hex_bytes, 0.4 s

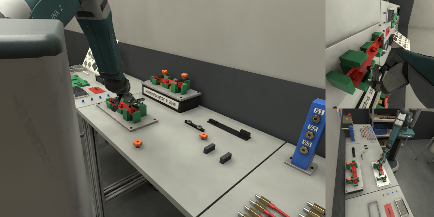R -114 364 873, 60 64 49, -64 1 77, 7, tips 15 31 124, 15 61 125, 7 45 62. Base. Camera 445, 1 42 91, 100 -3 0

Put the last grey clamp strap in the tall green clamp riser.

839800831800800800FFF800800800800800800800800800800800800
